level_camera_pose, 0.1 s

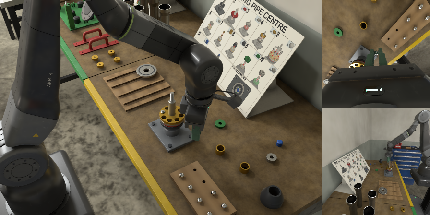R 82 699 626, 0 100 0, -27 0 -96, 12. Base. Camera 809, -1 69 72, 100 2 0
R520675406500600500473500404012 B500500500

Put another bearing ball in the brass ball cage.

R519674413500600501473500404008
